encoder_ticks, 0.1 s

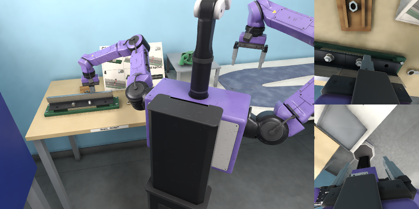R joints 158 38 69 106 101 126 -162, 336 -124 1169, 0 0 -100, 0 -100 0, 94. L joints 119 20 -76 92 84 -79 -45, 263 685 860, 0 0 -100, 58 -82 0, 0. Torso joints 652. Base. Camera -576 -134 1527, 75 35 -56, 42 -91 -1
3847,2484,2829,3251,3198,3479,206,94,3397,2275,1188,3093,3007,1149,1540,0,652,0,0,2048

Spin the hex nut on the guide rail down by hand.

3845,2483,2829,3250,3199,3478,208,94,3386,2291,1187,3057,3011,1131,1562,0,653,0,0,2048
